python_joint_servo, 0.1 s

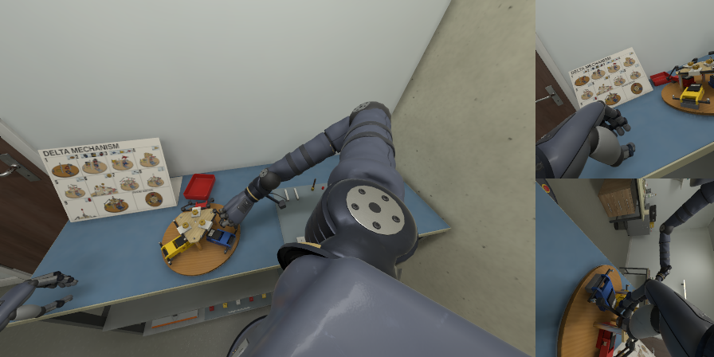R joints 97 83 -138 119 160 -16 -162, 413 -265 105, 68 18 -71, -25 97 1, 2, tips 15 38 124, 24 55 126, 6 55 126, -9 40 59, -20 38 54. L joints 36 31 -32 73 91 -55 -39, 612 143 101, -1 -47 -88, -68 65 -34, 20, tips 15 -30 124, 21 -64 126, 4 -64 125, -12 -65 122, -27 -67 110. Torso joints 800. Base. Head -55 46. Camera 96 -67 663, 40 -57 -72, -82 -57 0
right.servo_j([1.685, 1.456, -2.412, 2.072, 2.796, -0.277, -2.827])
right.gripper.move(0.002)
right.move_thumb(0.015, 0.038, 0.124)
right.move_index(0.024, 0.055, 0.126)
right.move_middle(0.006, 0.055, 0.126)
right.move_ring(-0.009, 0.040, 0.059)
right.move_little(-0.020, 0.038, 0.054)
left.servo_j([0.626, 0.543, -0.552, 1.279, 1.583, -0.967, -0.676])
left.gripper.move(0.020)
left.move_thumb(0.015, -0.030, 0.124)
left.move_index(0.021, -0.064, 0.126)
left.move_middle(0.004, -0.064, 0.125)
left.move_ring(-0.012, -0.065, 0.122)
left.move_little(-0.027, -0.067, 0.110)
torso.move(0.800)
base.move(0.000, 0.000, 0.000)
head.move(-0.968, 0.798)

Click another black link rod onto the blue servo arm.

right.servo_j([1.710, 1.448, -2.433, 2.072, 2.759, -0.277, -2.791])
right.gripper.move(0.000)
right.move_thumb(0.016, 0.048, 0.121)
right.move_index(0.023, 0.050, 0.125)
right.move_middle(0.006, 0.050, 0.123)
right.move_ring(-0.010, 0.040, 0.059)
left.gripper.move(0.019)
left.move_little(-0.027, -0.068, 0.110)
